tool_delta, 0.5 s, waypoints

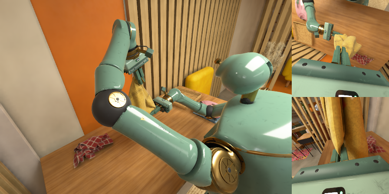R -3 452 603, -74 15 -65, -66 0 75, 4. L -36 236 559, 21 96 19, -69 28 -67, 5. Base. Camera 1477, -3 50 87, 100 6 0

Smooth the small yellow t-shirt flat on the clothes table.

R516497433500498500499 L500500501503501494498 B500500500
